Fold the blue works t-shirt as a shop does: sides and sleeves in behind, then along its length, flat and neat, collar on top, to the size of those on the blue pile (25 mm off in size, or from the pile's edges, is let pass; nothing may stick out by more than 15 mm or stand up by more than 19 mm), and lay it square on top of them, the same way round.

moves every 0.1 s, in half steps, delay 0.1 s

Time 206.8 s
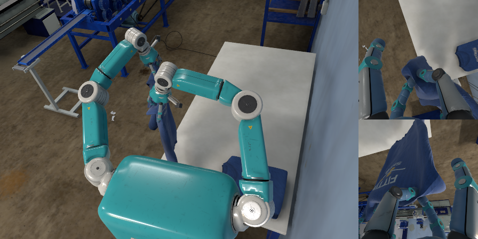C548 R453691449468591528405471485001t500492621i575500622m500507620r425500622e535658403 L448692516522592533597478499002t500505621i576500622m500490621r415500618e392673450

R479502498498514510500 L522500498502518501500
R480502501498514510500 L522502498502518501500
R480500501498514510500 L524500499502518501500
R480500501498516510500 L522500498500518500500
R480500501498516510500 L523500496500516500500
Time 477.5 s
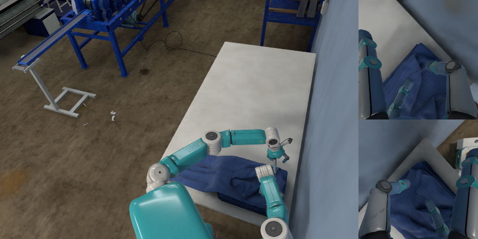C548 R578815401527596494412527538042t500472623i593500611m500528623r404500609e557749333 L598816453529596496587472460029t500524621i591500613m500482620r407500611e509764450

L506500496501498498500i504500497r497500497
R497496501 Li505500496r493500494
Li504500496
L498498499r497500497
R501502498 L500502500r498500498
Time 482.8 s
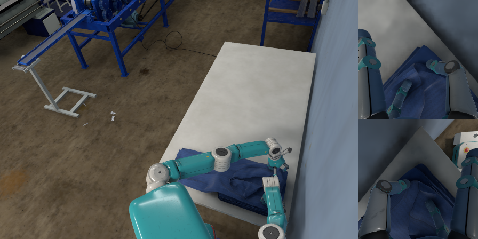C548 R580836400517598496409517539042t500472623i593500611m500528622r404500609e556765334 L600837452527596494588473462041t500528623i593500612m500473623r406500610e518772431

hold
Lm500496501
hold
hold
L499502497
Lm500495502
Rm500504502
Lm500494502
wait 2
Rt500505500m500496501 Lt500494500m500502501r498500498
Rm500495500 L498504499m500503501e504502491
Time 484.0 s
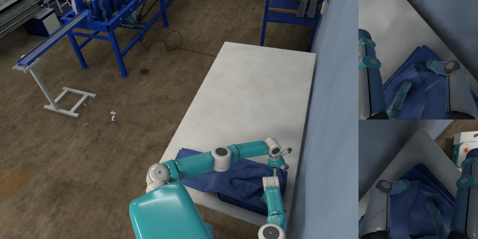C548 R580836400517598496409517539041t500472623i593500611m500527623r404500609e556764334 L599837452527596494588473461041t500528623i593500612m500474623r406500610e518772431

Rm500495500 Lt500494500m500504501e506500485
Rt500505500m500495500 L502502496t500494500m500503501
R501502498m500495500 Lt500494500m500504501
Rt500505500m500495500 Lt500494500m500504501
Rt500505500m500495500 Lt500494500m500504501
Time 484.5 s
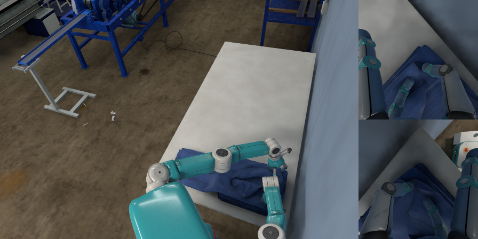C548 R580837400517598496409517539027t500480623i593500611m500521623r404500609e555765334 L599838452527596494588473462024t500518624i593500612m500480623r406500611e519772429

Rt500505500m500495500 Lt500494499m500504500
Rt500505500m500495500 Lt500494499m500505500
Rt500505500m500495500 Lt500495500m500505500
Rt500505500m500495500 Lt500496500m500504500
Rt500505500m500495500 Lt500496500m500504500
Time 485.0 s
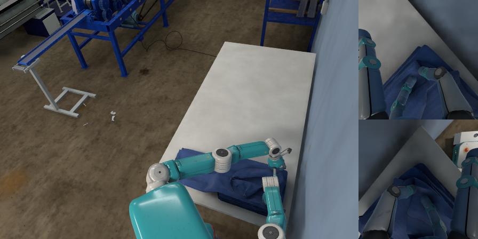C548 R580837400517598496409517539014t500488623i593500611m500515623r404500609e555765334 L599838452527596494588473462009t500509623i593500612m500487623r406500611e519772429

Rt500505500m500495500 Lt500495500m500504500
Rt500505500m500495500 Lt500495500m500504500
Rt500505500m500495500 Lt500495500m500505500
Rt500505500m500494500 Lt500495500m500505500
Rt500505500m500494500 Lt500496500m500505500
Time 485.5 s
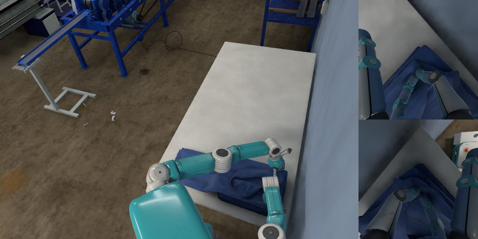C548 R580837400517598495409517539001t500495623i593500611m500510624r404500609e555765334 L599838452527596494588472462000t500503624i593500612m500491623r406500611e519772429

R501500498t500505500m500494500 Lm500507500e495504511
Rm500492501 L498500499m500508501
R501502498m500491500 Lm500510499
Rt500506497m500490497 L499504497t500493496m500509495
Rt500511494i501500499m500487492r501500501 L501508498t500488493i502500499m500513491r500500499e502502494
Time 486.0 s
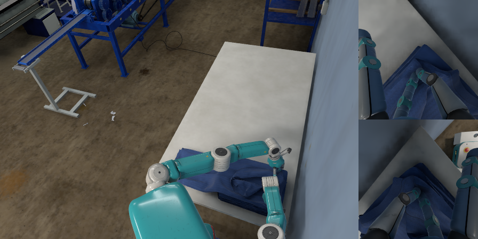C548 R580836400517598496409517539000t500496626i593500611m500506627r404500609e555764334 L599837452527596494588472462000t500504626i593500612m500495627r406500611e518772431

R503508499t500515492i498500502m500482489r504500504 Lt500484491i498500501m500517488r503500502e507500483
Rt500515491i495500504m500481488r507500505 Li496500503r505500504
Rt500514492i495500504m500481489r506500505 L501504498t500486492i495500504r504500503
R503508497i495500504r505500504 L501506498i494500504r503500502e505502483
Ri496500503r506500504 Li494500504e505502476
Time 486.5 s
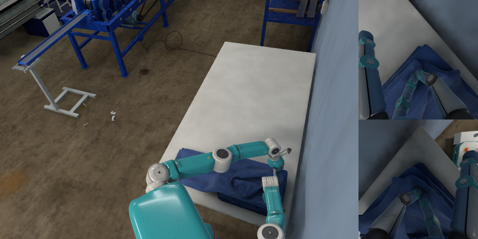C548 R580836400517598496409517539000t500498625i589500615m500505626r410500614e555765334 L599838452528596494588472462000t500503625i589500614m500495625r414500617e518772430

Ri497500502r505500503 L501506498i495500503
Rr503500502 Li494500503r499500499
Rr505500503 Li494500503
Ri499500501r505500503 Li495500503
Ri498500501r504500502 Li495500503r497500498
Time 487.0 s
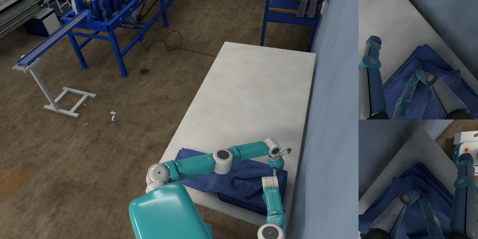C548 R580836400517598496409517539000t500498625i585500617m500505626r417500619e555765334 L599838452528596494588472462000t500503625i580500620m500495625r419500620e519772428

Rr502500501 Li496500502
Ri499500500r502500501 Li498500501
Ri498500501r502500501
Ri497500502r502500501 Li499500500
Ri496500502r502500501 Li499500500
Ri497500501
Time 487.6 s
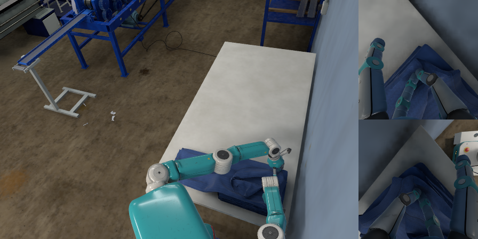C548 R580836400517598496409517539000t500498625i581500620m500505626r422500621e555765334 L599838452528596494588472462000t500503625i576500622m500495625r418500620e519772428

hold
Ri498500501r501500500
Ri497500501
Rt500514491m500480488r501500500 Lt500485491m500519489
R503502497498500499500t500519487i499500500m500473481 L503500499t500480487i501500500m500525482
R503494497t500520486m500472480 L504492500499500497500t500480486m500526481e506494485
R503488497497500497500i500500501m500471480r501500500 L506484500m500527481e506490479
R502482496498500495500 L505478498502500496500i499500500e509488484
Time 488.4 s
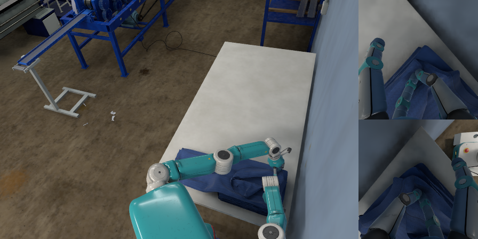C548 R580836400518598495410518539000t500499624i576500621m500506627r424500622e556764334 L600837453528596493588471462000t500501624i576500622m500494625r418500619e520772427

R496478498500500496500i499500501 L502484501e503492493
R498478499500500496500t500518488i500500499 Lm500528480e501496498
R499488497i501500499
Ri500500499
Rt500501499i501500500m500495497r499500500
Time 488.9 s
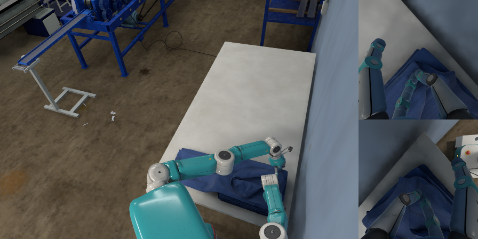C548 R581832399521598494410522538000t500500624i576500622m500506627r425500622e556761333 L601835453529595494588471462000t500501624i575500622m500494626r418500619e521770425

Rt500498499i509500496m500496496r490500495 Lt500502499i508500496m500504497r493500495
Ri514500492r486500492 Li514500493r490500493
Ri513500491m500496497r485500491 Li515500491r489500492
Rt500508495m500486492 Lt500492495m500514492
Rt500511493i502500499m500482488r499500499 Lt500487492m500519488r498500498
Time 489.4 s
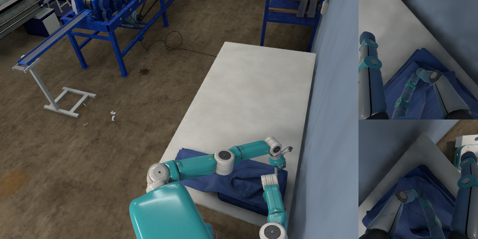C548 R581832399521598494410522538000t500496624i589500614m500506625r410500614e556761333 L601835453529595494588471462000t500505624i589500614m500494625r409500613e521770425

Rt500511493i497500503m500481488r504500503 Lt500487492i501500499m500519487r502500501
Rt500512493i495500504m500480487r505500504 Li501500499m500519487r503500503
Ri497500502m500479486r506500504 Li501500500r505500504
Rt500512493m500480487r504500503 Lt500487492i501500499m500520487r506500504
Rt500510494i499500501m500482489r502500501 Li501500499r504500503
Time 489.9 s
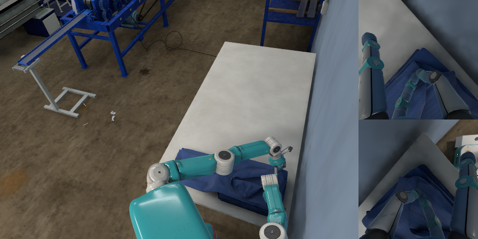C548 R581832399521598494410522538000t500498623i587500616m500505624r415500617e556761333 L601835453529595494588471462000t500503623i587500616m500496624r411500615e521770425

Ri498500501m500483489r501500501 Li499500501
Ri498500501r501500500 Li497500502m500519488r502500501
Ri500500499r500500499 Lt500488493i497500502r501500500
Ri499500501r499500499 Li499500500
Ri497500502m500482489r501500500 Li499500500m500519488r502500501
Lt500489494i499500500m500517489r503500502
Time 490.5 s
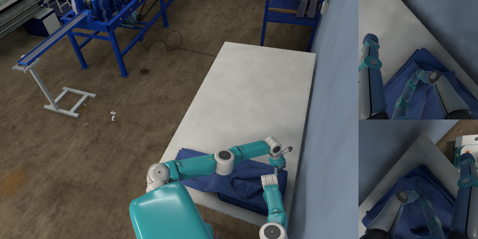C548 R581832399521598494410522538000t500498623i586500617m500506625r416500617e556761333 L601835453529595494588471462000t500503623i585500617m500495624r416500617e521770425

Ri499500500r502500501 Li497500502
Lt500490494i498500501m500516490r501500500
Ri499500500 Lt500492495i499500500m500513492r499500499
Ri499500500 Li501500499r498500498
Lt500491495i502500499m500515491r497500499
Lt500490494m500517490r499500499
hold
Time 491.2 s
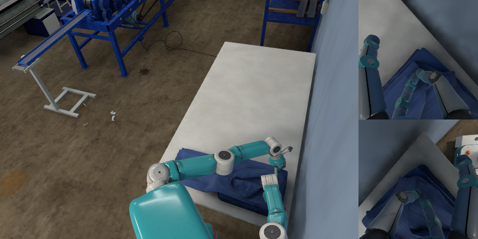C548 R581832399521598494410522538000t500498623i582500618m500506625r418500618e556761333 L601835453529595494588471462000t500503623i584500617m500495624r416500617e521770425

Li499500500m500516490r501500500
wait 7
Li500500501r500500501
hold
hold
Lr501500500
Lr499500499
Lr499500499
Lr501500500
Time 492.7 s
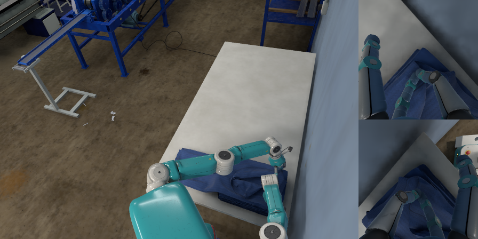C548 R581832399521598494410522538000t500498623i582500618m500506625r418500618e556761333 L601835453529595494588471462000t500503623i583500618m500495624r416500618e521770425

Lr501500500
hold
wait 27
R498494499499500497500
R497494501 L498496499
hold
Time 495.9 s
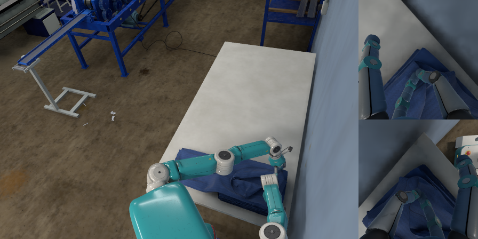C548 R581832399522597493410523538000t500498623i582500618m500506625r418500618e556761334 L601835453529595494588471462000t500503623i583500618m500495624r417500618e521770425

hold
hold
R499496497501500498500
hold
R498496499
hold
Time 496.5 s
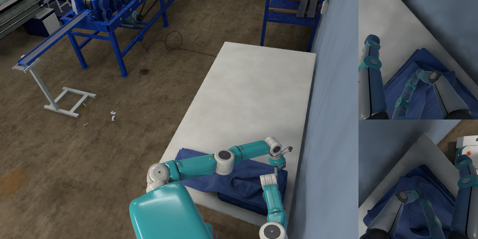C548 R581832399523597494411523538000t500498623i582500618m500506625r418500618e556760333 L601835453529595494588471462000t500503623i583500618m500495624r417500618e521770425

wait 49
R498494499 L498494499
R498482499e500488500 L498480499e499488502
R498464499e498470499 L498464499e496472505
R498452499e498460499 L498450499e497460503
R498452499e498460499 L496452498e492462519
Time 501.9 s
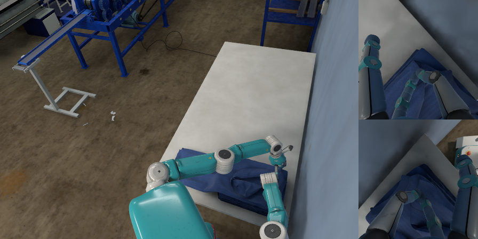C548 R581828399523597494411523538000t500498623i582500618m500506625r418500618e556757334 L601831453530595494588470462000t500503623i583500618m500495624r417500618e520767425

R499458497e497462501 L496456498e483464543
R498470499e495470502 L496472500e489470521
Re495486502 Le500486494
L498496495
hold
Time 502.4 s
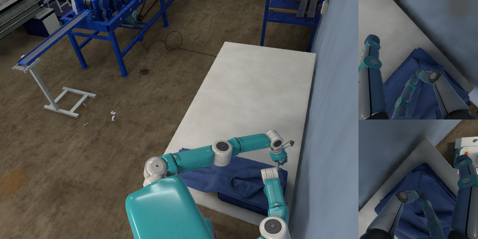C548 R580819399523597494411523538000t500498623i582500618m500506625r418500618e555748334 L601823453530595494587470462000t500503623i583500618m500495624r417500618e518758429

hold
hold
hold
hold
hold
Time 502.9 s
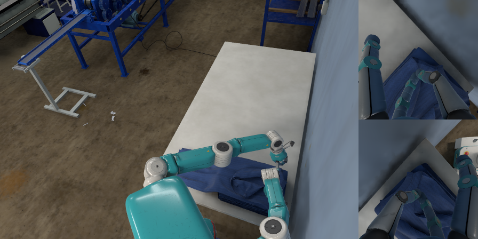C548 R580819399523597494411523538000t500498623i582500618m500506625r418500618e555748334 L601823453529595494588471462000t500503623i583500618m500495624r417500618e519758429

hold
hold
hold
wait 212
R483486500499500497500t500509494i501500500m500483489 L498490504499500497500t500491494i501500499m500515490e480504544
R469474502500500496500t500500498i504500498m500493494r496500498 L488486504t500499497i504500497m500506494r496500498e458506591
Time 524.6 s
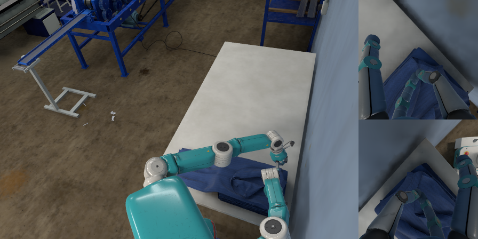C548 R580819399523597494411523538000t500498623i582500618m500506625r418500618e555748334 L601823452530595494587470462000t500503623i583500618m500495624r417500618e519758429

R462468504499500493500t500485500i508500495m500510498r490500493 L477488504499500497500t500514500i509500493m500489499r493500495e453502589
R460466503499500493500t500481501i510500493m500520499r488500491 L476490501499502497500t500519500i511500492m500479499r488500492
R461466499500500494500t500480501i509500493m500521501r490500492 L483486500500502496500t500520501i510500493m500479501r490500492
R461466501500500494500i507500495m500515501 L485484500t500512500
R452474500501500498500r498500499 L484488502
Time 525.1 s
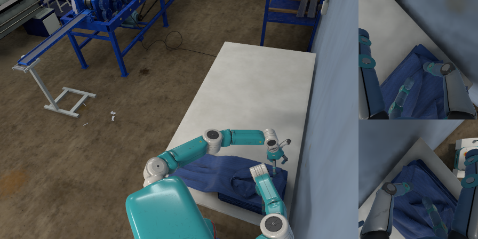C548 R570811400529595493412529538031t500477623i593500611m500522623r406500610e555740334 L597819454533594494586467461032t500523623i595500610m500478623r405500610e509758448

R440484495504500502500i502500498r499500500 L487492501500500500500
R435488491507500505500m500501500 L492494499502500501500r498500498
R433490490508500507500 L492492499r498500498
R435490491508500507500i503500497 L491492501502500501500r498500498
R437490491507498505500i503500497 L490494503502500501500r498500498
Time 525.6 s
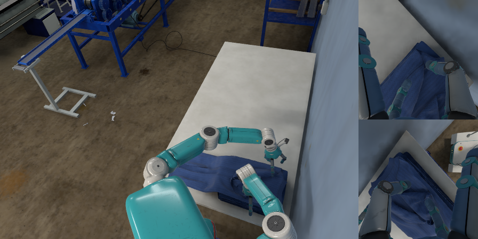C548 R554807399527596498412525539039t500474623i593500611m500527623r404500609e556734332 L594818454532594494586468461039t500526623i596500609m500474623r408500612e505757452

R457492495 Lr498500498
R482496497501500503500i503500497 Lr498500498
hold
L499496497
Lr496500497
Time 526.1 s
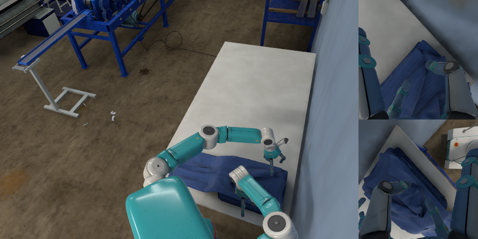C548 R547806398524597501411522539039t500474623i593500611m500527623r404500609e556732332 L593818454532595495586469461039t500526623i596500609m500474623r410500614e505757453

R498496499
hold
Lr497500497
Re500504500 Lr497500497e499506502
R498496499e500506500 L498496499r497500497e498508504
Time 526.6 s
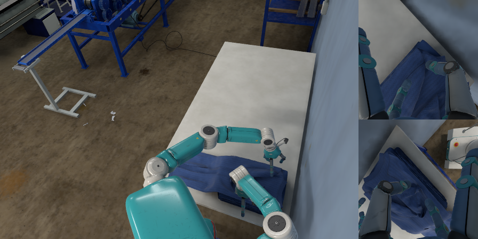C548 R547806398524597501411522539039t500474623i593500611m500527623r404500609e556732332 L593818454532595495586469461039t500526623i596500609m500474623r407500611e505757453

Re501508498 Le498508506
Re501508498 L498494499e498508504
R498496499e501510498 Le498512504
Re501510498 Le498512506
Re501514498 Le500514506
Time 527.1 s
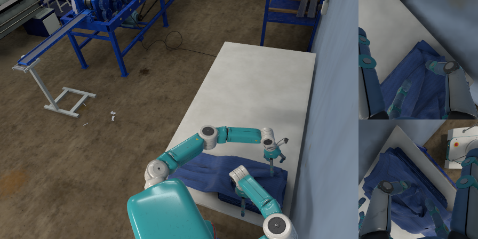C548 R547806398524597501411522539039t500474623i593500611m500527623r404500609e557734331 L593818454532595495586469461039t500526623i596500609m500474623r407500611e504759455

Re500514496 Le500514506
R498496499e500516496 Le500518506
Re501518498 L498494499e498518506
Re502518496 Le498518506
Re500518496 Le500520504
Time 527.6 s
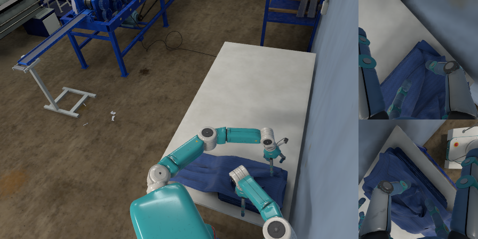C548 R547806398524597501411522539039t500474623i593500611m500527623r404500609e557739330 L593817454532595495586469461039t500526623i596500609m500474623r407500611e504764456

R498496499e499522497 Le500522504
Re499522497 Le500520504
Re499520497 Le500522504
Re499520497 L496496498502500501500e500522504
Re499522497 Le501520503
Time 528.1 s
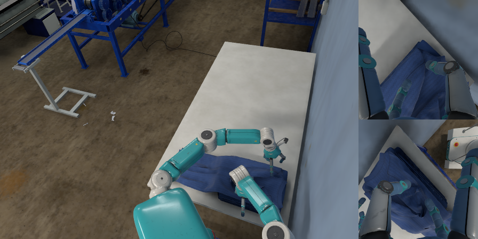C548 R547806398524597501411522539039t500474623i593500611m500527623r404500609e557744329 L593817454532595495586468461039t500526623i596500609m500474623r407500611e504769458

Re499524497 Le501522503
Re498524499 Le501522503
Re498522499 Le501522503
R500496500e496520498 Le502520501
Re496524498 Le504522502
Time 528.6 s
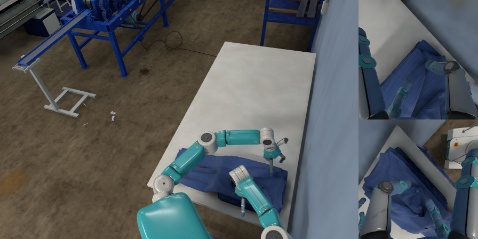C548 R547806398524597501411522539039t500474623i593500611m500527623r404500609e556750328 L593817454532595495587469461039t500526623i596500609m500473623r407500611e504775458

Re498526499 L497498501e504524502
Re498524499 Le504522502
Re496522498 Le504520502
R498498499e496524500 Le504522500
Re497526501 L498498499e504524500
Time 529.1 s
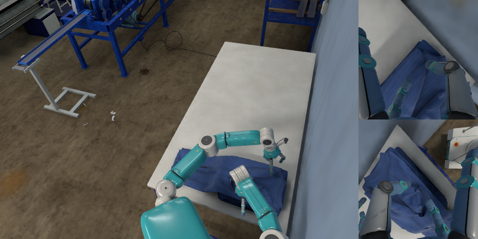C548 R547806398524597501411522539039t500474623i593500611m500527623r404500609e555756328 L593817454532595495587469461039t500526623i596500609m500473623r407500611e505781459

Re497520501 Le504518500
R498498499e497516501 L498498499e503514499
Re497514501 Le503514499
R498500499e499514502 Le503512499
Re500510500 Le503510499
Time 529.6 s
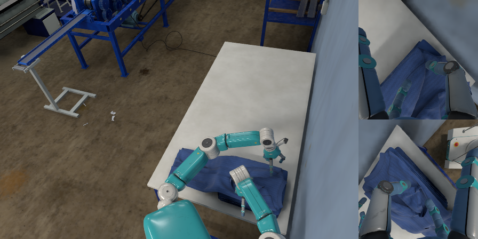C548 R547806398524597500411522539039t500474623i593500611m500527623r404500609e555762328 L593817454532595495587469461039t500526623i596500609m500473623r407500611e506786458

Re500508500 Le502508501
R498500499
Re500504500 Le500504500
hold
hold
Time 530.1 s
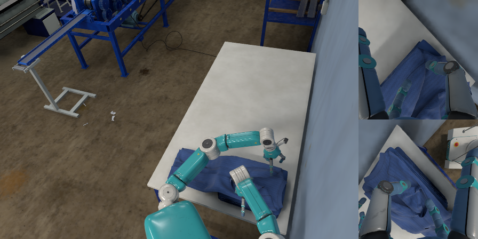C548 R547806398524597501411522539039t500474623i593500611m500527623r404500609e554763328 L593817454532595495587469461039t500526623i596500609m500473623r407500611e507787458

hold
R498498499 L500500500t500498500m500503499r497500497
L503506499502500501500t500493498i499500501m500510497r498500498
L503508497503500503500t500498499i499500500m500504499r497500497
L503508497t500493497i498500501m500511496r498500498
L503506497501500503500t500502501i501500499m500496501r498500498
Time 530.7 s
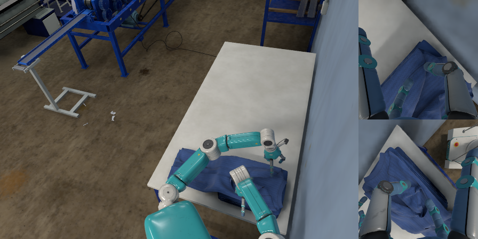C548 R547806398524597500411522539039t500474623i593500611m500527623r404500609e554763328 L594819454531595496587470460029t500522622i596500609m500479622r408500612e508788457

L503508497503500503500m500495502r496500496
L505508498503500503500t500504502i503500497
L504508500503498503500i503500497
L503506497503498503500
L503506497501500503500i502500498
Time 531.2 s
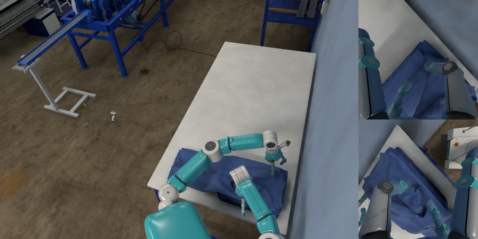C548 R547806398524597500411522539039t500474623i593500611m500527623r404500609e554763328 L595822454528596498588474460034t500524623i594500611m500476623r408500612e510788455

L503506497501500503500
L505508498503500503500
L505508498503500503500i502500498
L503506497501500503500
L503506499501498503500i502500498
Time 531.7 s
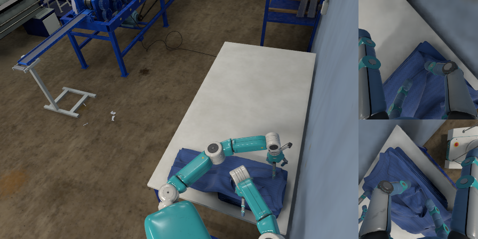C548 R547806398524597500411522539039t500474623i593500611m500527623r404500609e554763328 L597824453525597500589478460035t500524623i593500612m500476623r408500612e513789452

L503506497503498503500i502500498
L503506497503500503500i504500496
L503506497503500503500
L505508498502500505500
L505508498
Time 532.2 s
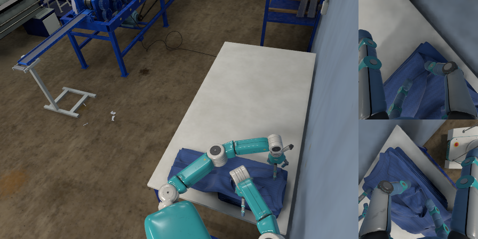C548 R547806398524597500411522539039t500474623i593500611m500527623r404500609e554763328 L598827453522598502590481460035t500524623i592500612m500476623r408500612e516790448

L503506497501500503500
L503506499503498503500
L501508498
L501508498501500503500
L500508500500500504500
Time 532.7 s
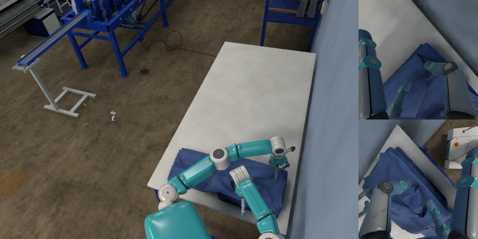C548 R547806398524597501411522539039t500474623i593500611m500527623r404500609e554763328 L599830452518598504591485461035t500524623i592500612m500476623r408500612e519790444

L501508498502500505500
L499508497
L498508499501500503500
L500508500500498504500
L501508498
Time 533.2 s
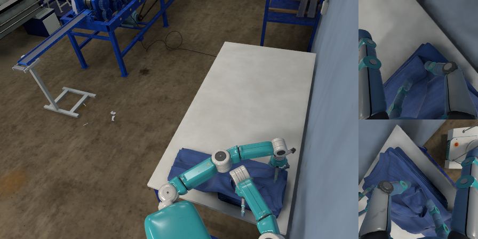C548 R547806398524597500411522539039t500474623i593500611m500527623r404500609e554763328 L599833453514599505591489460035t500524623i592500612m500476623r408500612e521792440

L499508497503500503500
L497508501503500503500
L501508498500500504500
L501508498500500504500
L499508497503500503500
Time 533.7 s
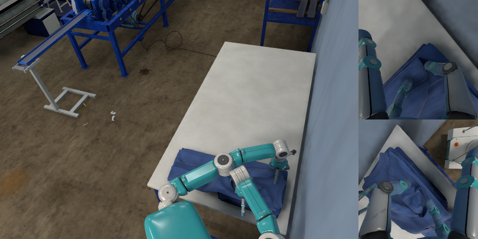C548 R547806398524597500411522539039t500474623i593500611m500527623r404500609e554763328 L600836453511599506592493461035t500524623i592500612m500476623r408500612e524793435

hold
hold
hold
L500498500
L500500500
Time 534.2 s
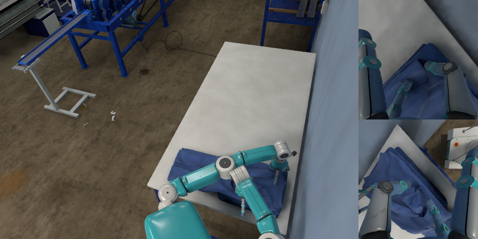C548 R547806398524597500411522539039t500474623i593500611m500527623r404500609e554763328 L600838452509599507592495461035t500524623i592500612m500476623r408500612e525793432

L498502499
L497502501
hold
L501502498
hold
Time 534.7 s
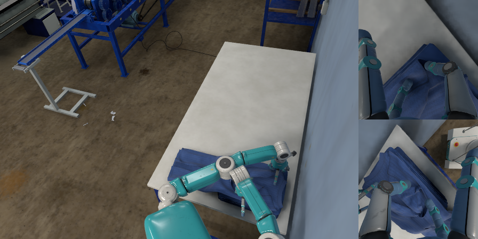C548 R547806398524597500411522539039t500474623i593500611m500527623r404500609e554763328 L600838452509599507592495461034t500524623i592500612m500476623r408500612e525794432

L500502500
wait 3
Lm500499501
L500502500
L500504500
hold
